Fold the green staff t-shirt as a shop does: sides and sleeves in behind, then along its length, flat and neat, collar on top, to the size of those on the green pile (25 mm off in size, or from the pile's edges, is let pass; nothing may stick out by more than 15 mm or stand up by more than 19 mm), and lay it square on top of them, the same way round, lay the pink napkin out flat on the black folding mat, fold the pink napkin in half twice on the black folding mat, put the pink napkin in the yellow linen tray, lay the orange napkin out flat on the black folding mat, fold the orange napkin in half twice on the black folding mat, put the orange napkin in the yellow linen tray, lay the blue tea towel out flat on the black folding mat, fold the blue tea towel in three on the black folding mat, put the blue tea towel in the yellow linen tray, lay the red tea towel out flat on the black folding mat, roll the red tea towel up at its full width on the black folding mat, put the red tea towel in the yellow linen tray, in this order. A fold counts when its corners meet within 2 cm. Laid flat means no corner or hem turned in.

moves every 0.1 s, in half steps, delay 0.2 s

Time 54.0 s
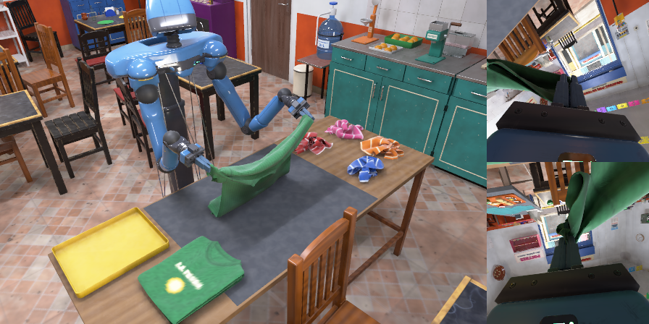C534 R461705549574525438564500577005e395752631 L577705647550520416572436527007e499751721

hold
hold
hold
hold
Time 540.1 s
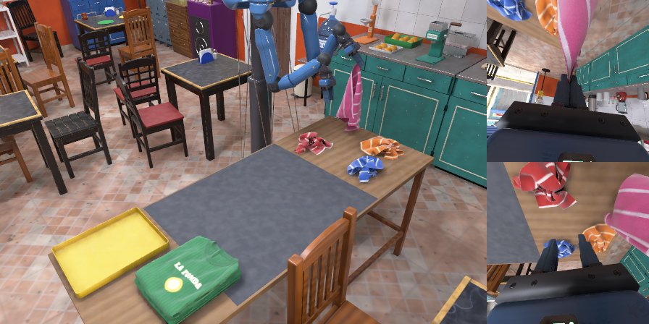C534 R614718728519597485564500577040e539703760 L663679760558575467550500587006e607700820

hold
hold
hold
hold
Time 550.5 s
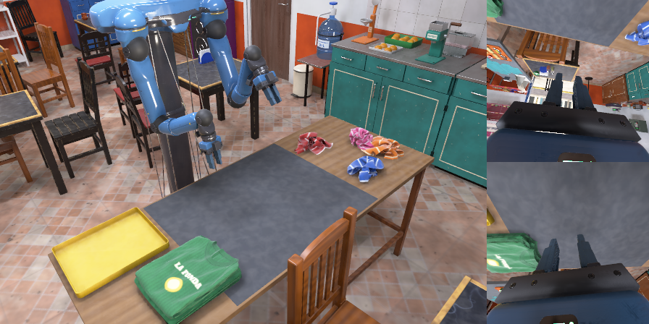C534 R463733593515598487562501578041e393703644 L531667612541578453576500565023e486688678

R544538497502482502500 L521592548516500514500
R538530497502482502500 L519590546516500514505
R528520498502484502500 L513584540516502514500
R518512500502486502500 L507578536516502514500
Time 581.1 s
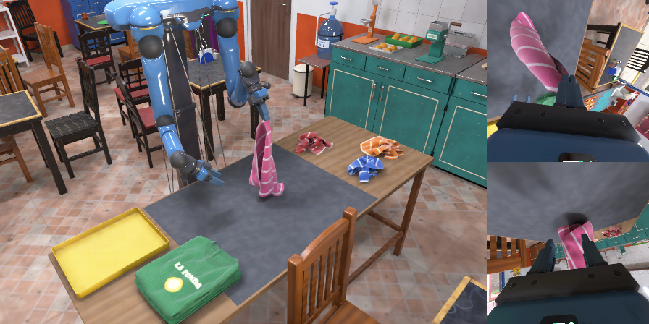C534 R467748588571565527469495595050e397703648 L520684611535584459554446435002e485693689

R532508513506476480500 L500478504494500494500
R528506512508476480500 L500482504494500496500
R522504510508476480500 L500484502494500496500
R516502510506474480500 L500488500494500494500
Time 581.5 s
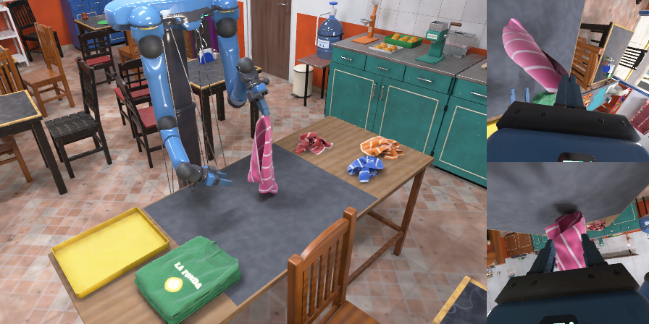C534 R475750591574551544451496587050e401701638 L520679612538581455552441438002e485692689

R510498508506476482500 L500492500494500494500
R504498504504486488500
hold
hold
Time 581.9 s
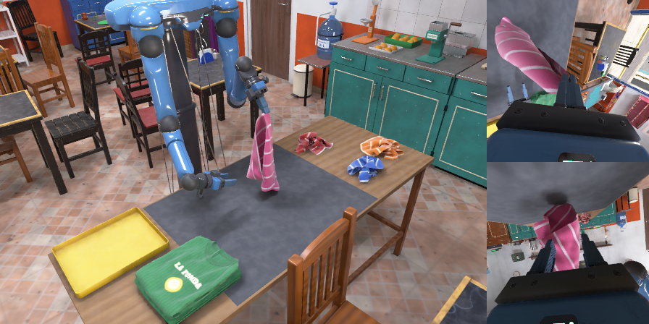C534 R478750593571538560436500577050e407695626 L520677612541578452550437441002e484693690

hold
hold
hold
hold
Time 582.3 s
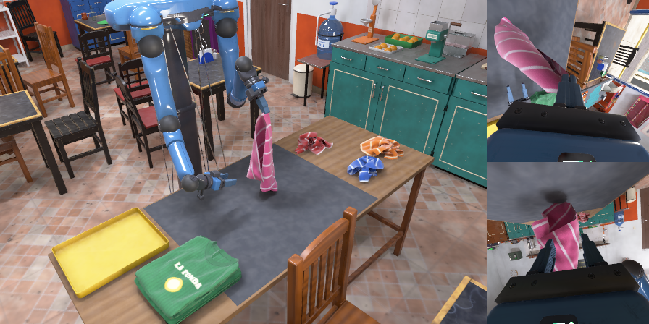C534 R478750593571537560435500576050e408694624 L520677612541578452550437441002e484693690

hold
hold
hold
hold
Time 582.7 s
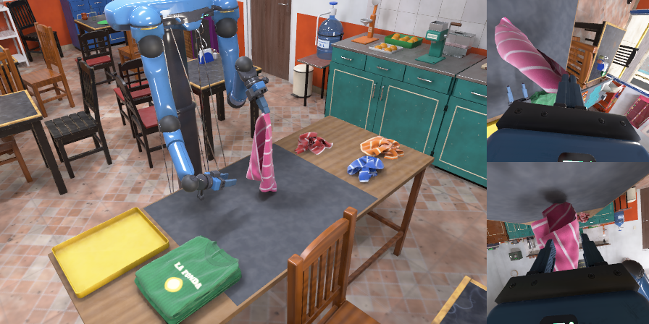C534 R478750593571537560435500576050e408694624 L520677612541578452550437441002e484693690

hold
hold
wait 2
L500498500504508494500
L500498500508516490500
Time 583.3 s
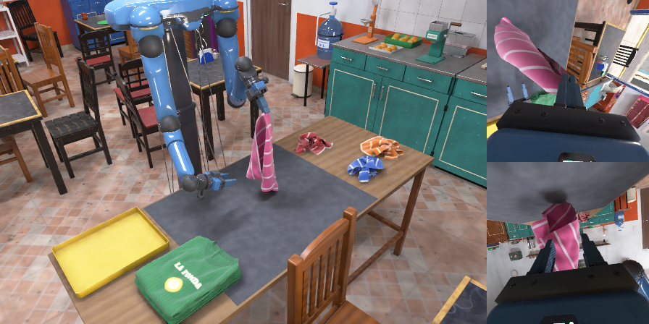C534 R478750593571537560435500576050e408694624 L520677612541578452550437441002e484693690

L500498500510520488500
L502498502510520486500
L502498500510520486500
L500498500510520488500
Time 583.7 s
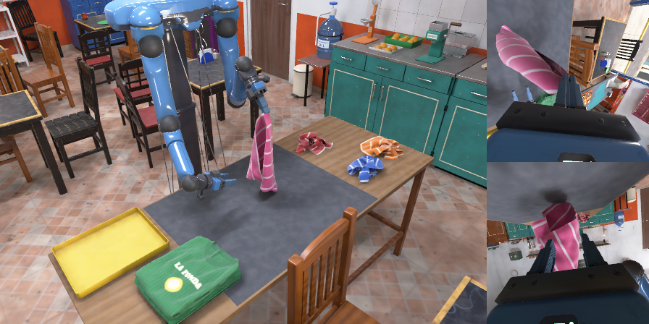C534 R478750593571537560435500576050e408694624 L520677612541578452540437433002e484693690

L500498500510520488500
L502498500510520488500
L502496500510520488500
L502496500510518486500
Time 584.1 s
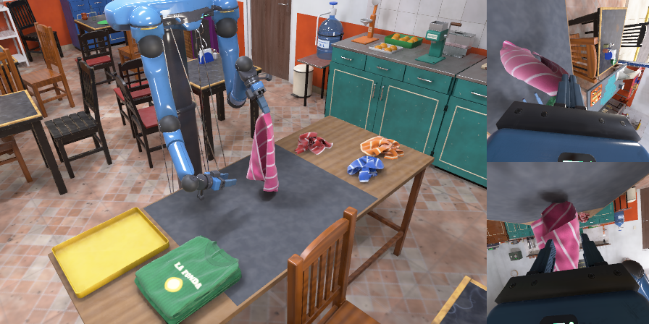C534 R478750593571537560435500576050e408694624 L520677612541577452522440423002e484693690

L502496500510518486500
L500496498510520488500
L500496498510520488500
L502496500510520488500
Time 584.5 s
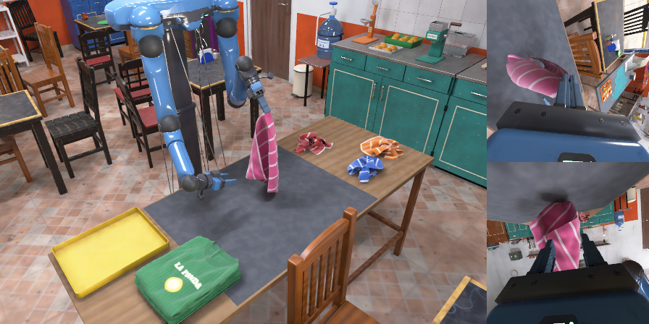C534 R478750593571537560435500576050e408694624 L521676612542577452504445416002e484693689

L502496500510520488500
L502494498510520488500
L500494498510520486500
L500496500510518486500
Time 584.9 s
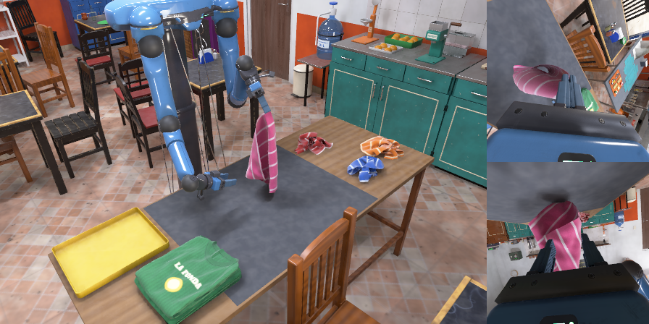C534 R478750593571537560435500576050e408694624 L521675612541577451486452413002e485692689

L500496500510518488500
L500496498510520488500
L502496498510520488500
L502496500510520488500
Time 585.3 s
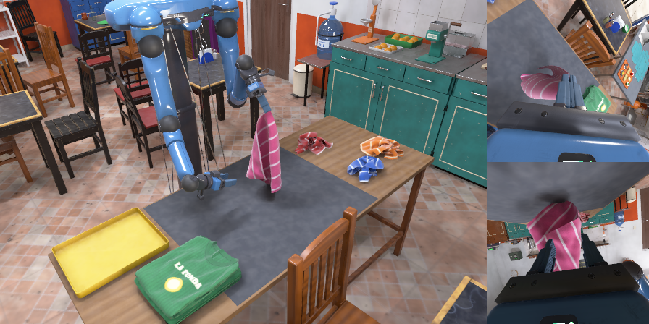C534 R478750593571537560435500576050e408694624 L521674611542577451469462413002e485692688

L502496502510520488500
L502498500510520486500
L502498500510520486500
L500498500510520488500
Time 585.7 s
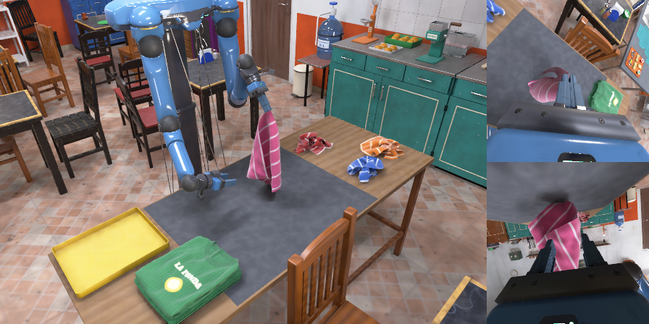C534 R478750593571537560435500576050e408694624 L522674611541577451453472416002e485692687

L500496500510518488500
L500498500510518488500
L500498500510520488500
L500498500510518488500
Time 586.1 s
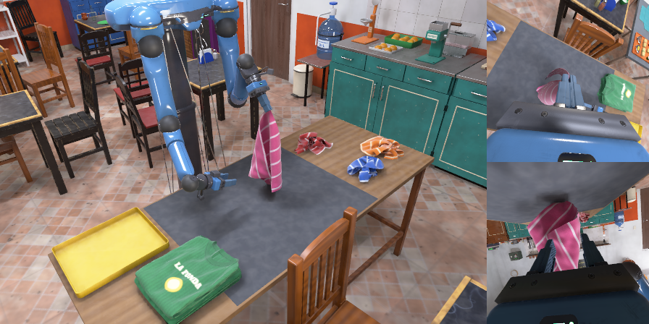C534 R478750593571537560435500576050e408694624 L522673611542577451438484423002e485692687

L500498500506512492500
hold
hold
hold
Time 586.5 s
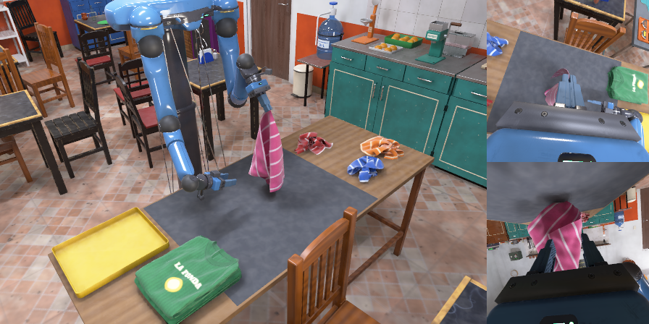C534 R478750593571537560435500576050e408694624 L522673611541577451428494431002e485691687

hold
hold
hold
hold
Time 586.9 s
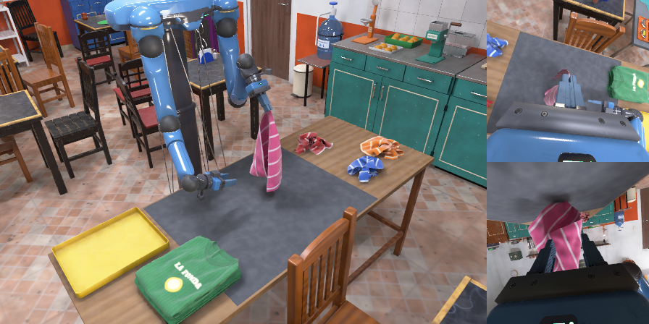C534 R478750593571537560435500576050e408694624 L522673611541576451428494431002e485691687

hold
hold
hold
hold
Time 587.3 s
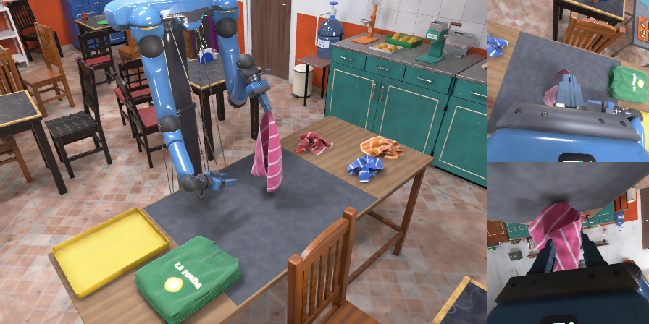C534 R478750593571537560435500576050e408694624 L522673611541576451428494431002e485691687

hold
hold
hold
hold
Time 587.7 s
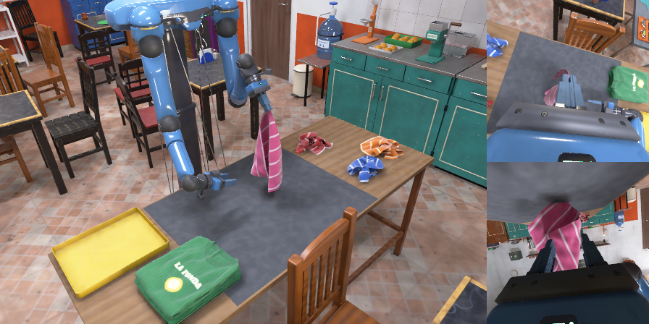C534 R478750593571537560435500576050e408694624 L522673611541576451428494431002e485691687

hold
hold
hold
hold
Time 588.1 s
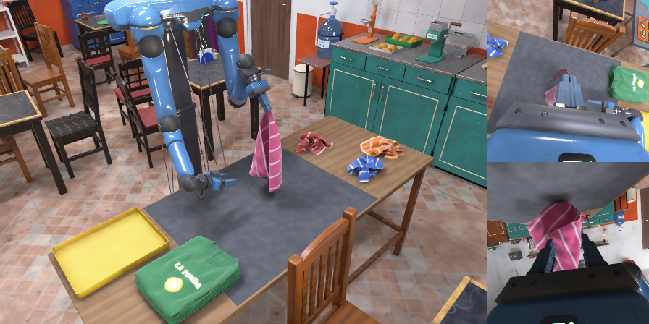C534 R478750593571537560435500576050e408694624 L522673611541576451428494431002e485691687

hold
hold
hold
hold
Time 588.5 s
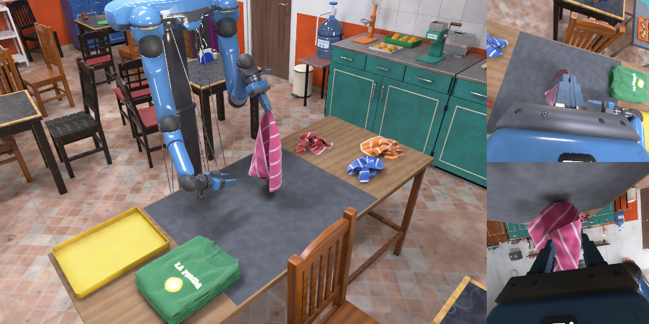C534 R478750593571537560435500576050e408694624 L522673611541576451428494431002e485691687

hold
hold
hold
hold
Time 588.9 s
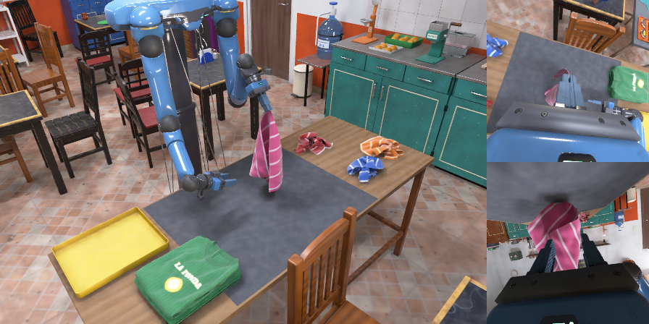C534 R478750593571537560435500576050e408694624 L522673611541576451428494431002e485691687

hold
hold
hold
hold
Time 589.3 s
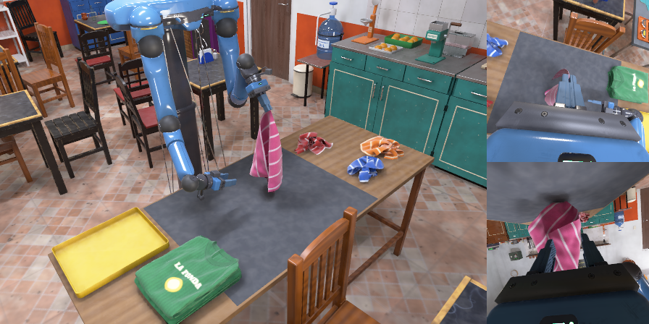C534 R478750593571537560435500576050e408694624 L522673611541576451428494431002e485691687

hold
hold
hold
hold
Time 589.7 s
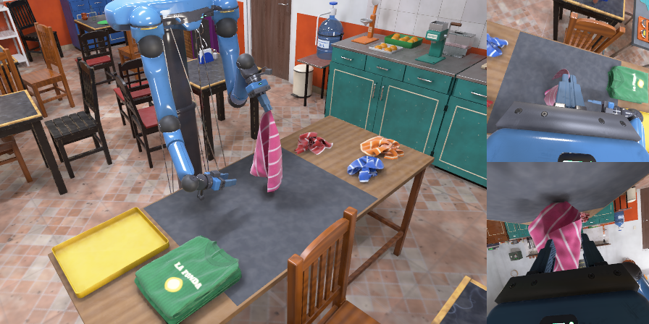C534 R478750593571537560435500576050e408694624 L522673611541576451428494431002e485691687

hold
hold
L500494502494492504500
L498488502488486508500
L494484500488484508500
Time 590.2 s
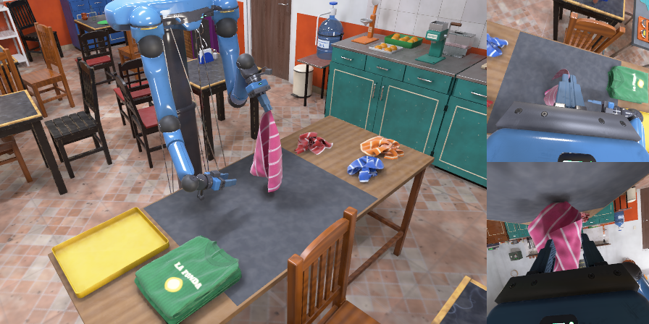C534 R478750593571537560435500576050e408694624 L522673611541576450429494430002e485691687

L494482500488482508500
L494482502486482508500
L494486502486484508500
R500498502502502498500 L494492502488484510500
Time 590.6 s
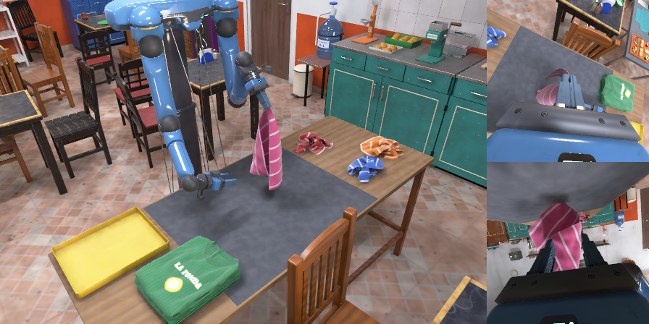C534 R478750593571537560435500576050e408694624 L521670611543574449439482423002e485691686

R502498504502506498500 L494498502488482512500
R502498504502506496500 L494500500488482514500
R500498506502506496500 L494500502490482514500
R500498506502506496500 L494498502490482514500
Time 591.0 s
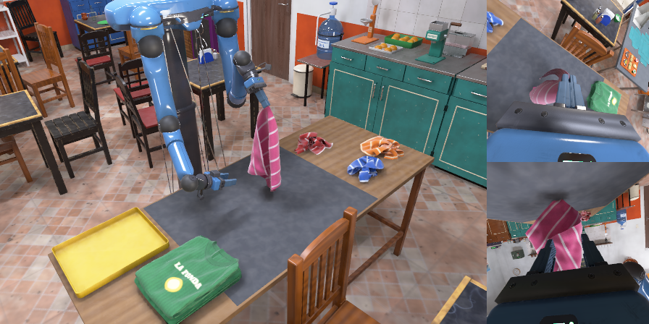C534 R478750593573536559437500578050e407695625 L520668611544573447452470418002e484691687

R502500510502506496496 L494498502488482512500
R502500512502506496500 L496498502488482512500
R502498514502506496500 L496500502488482514500
R500498514502508496500 L496500502488482514500
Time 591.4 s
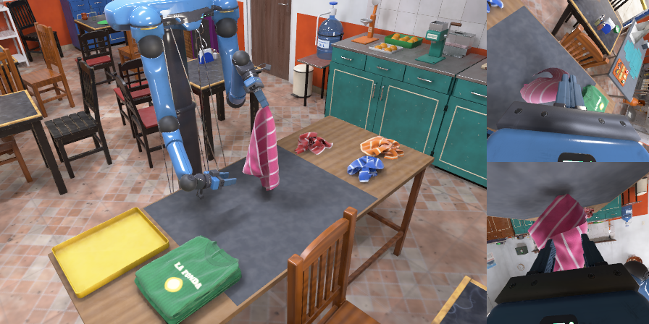C534 R478750595576533556441500581050e406697629 L518668611544572447467458415002e483691687

R500500514502508496500 L496500502490482512500
R500500516502506496500 L496500500490482512500
R500500518502506496500 L494500500488482514500
R502500520502506496500 L494500502488482514500
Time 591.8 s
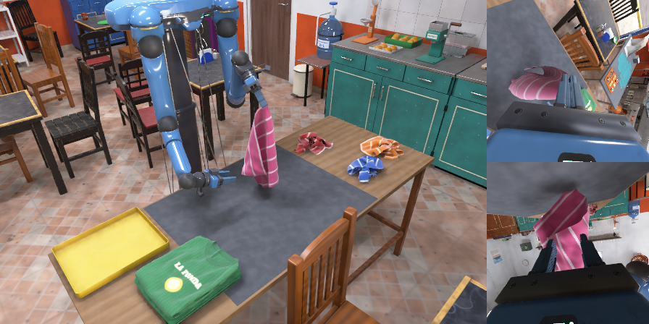C534 R478750598580530552445501584046e404699634 L518668612544572447484448416002e483692687

R502500520502506496500 L496500502488482512500
R502500520502506496500 L498500502490482512500
R500500520502506496500 L496500502490482514500
R500500520502506496500 L496500500488482514500
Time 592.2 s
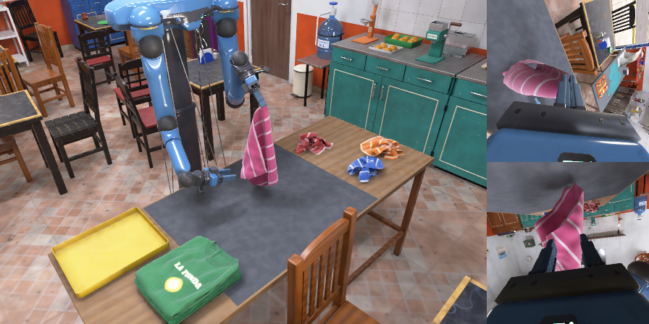C534 R479750602583526549449501586046e401701640 L517668612544572447501440420002e482692688

R500500520502506496500 L496500500488482512500
R500500520502506496500 L496498500488482512500
R502500522502506496500 L494498500488482514500
R502500522502506496500 L496500502488482514500
